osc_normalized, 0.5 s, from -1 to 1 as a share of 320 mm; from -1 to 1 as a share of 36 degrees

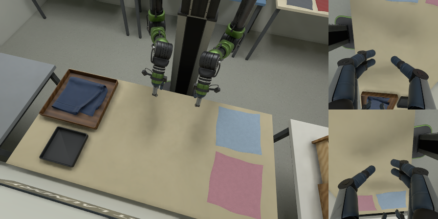R 460 -110 239, 0 0 -100, -100 6 0, 34, tips 0 -27 146, 12 25 147, -12 25 147. L 462 109 238, 0 -1 -100, 100 4 0, 34, tips 0 26 145, 12 -26 147, -12 -25 147. Base. Camera 968 30 1016, -46 -9 -88, -25 97 3

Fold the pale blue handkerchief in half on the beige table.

[0.000, 0.000, 0.000, 0.000, 0.000, 0.000, 0.46, 0.000, 0.000, 0.000, 0.000, 0.000, 0.000, 0.000, 0.000, 0.000, 0.000, 0.000, 0.000, 0.000, 0.000, 0.000, 0.46, 0.000, 0.000, 0.000, 0.000, 0.000, 0.000, 0.000, 0.000, 0.000, -0.007, 0.462, 0.002]
